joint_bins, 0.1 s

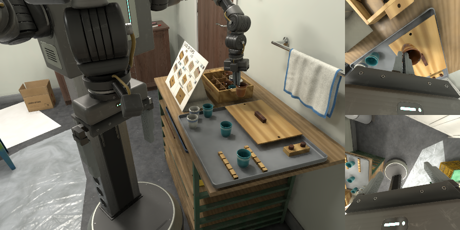R joints 113 34 -108 97 -83 18 151, 544 -275 431, 0 0 -100, 0 -100 0, 110. L joints 73 94 -112 114 -47 -16 27, 267 573 168, 10 2 -99, 97 23 10, 4. Torso joints 882. Base. Camera 863 -449 718, -62 58 -53, 71 70 -7

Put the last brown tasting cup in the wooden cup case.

128 128 128 128 128 129 128 255 126 136 128 123 132 134 116 1 127 128 128 128
